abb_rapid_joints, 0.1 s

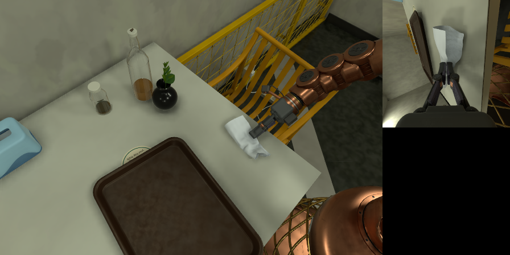R joints 17 14 32 29 -4 16 -36, 470 11 32, 17 83 -53, -11 -52 -85, 1. Torso joints 502. Camera 349 450 718, 35 -38 -86, -70 -71 4
MoveAbsJ [17.2,13.6,32.3,28.6,-3.8,16.4,-36.4], vmax, fine, tool0;
g_MoveTo 1.4;
Set_torso [502.4];

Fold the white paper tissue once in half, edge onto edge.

MoveAbsJ [17.2,13.7,32.4,28.5,-3.5,16.5,-37.1], vmax, fine, tool0;
g_MoveTo 0.0;
Set_torso [503.7];
